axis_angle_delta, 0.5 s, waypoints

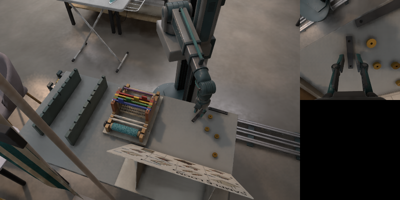R 60 577 36, 0 0 -100, -57 82 0, 32. Base. Camera 491 1188 1109, -13 -58 -81, -97 22 -1

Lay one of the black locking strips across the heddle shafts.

position: 0.0 0.2 -2.0; rotation: 0.25 0.83 0.50 0.3
base: 0.0 0.0 0.0
